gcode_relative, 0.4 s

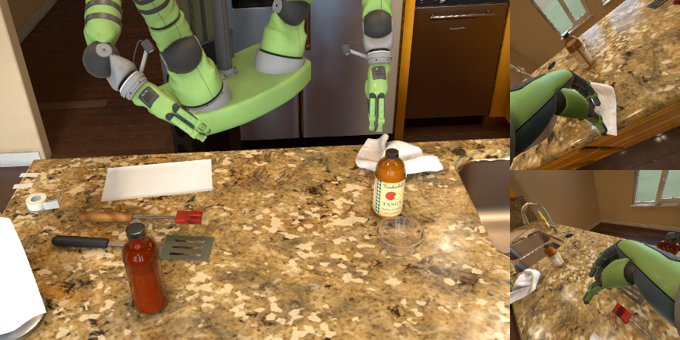R 476 -515 226, 23 63 -74, 94 -34 0, 36, tips 15 15 146, 23 66 144, 6 66 144. L 602 -36 76, 0 0 -100, -70 72 0, 41, tips 15 -13 146, 23 -69 144, 6 -70 143. Camera 1411 -1212 878, -61 56 -56, 70 71 -6

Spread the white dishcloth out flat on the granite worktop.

T1 G91 G1 X0.0 Y0.0 Z0.0 A0.0 B0.0 C0.0 S36.0
T2 G91 G1 X0.7 Y-0.3 Z-31.3
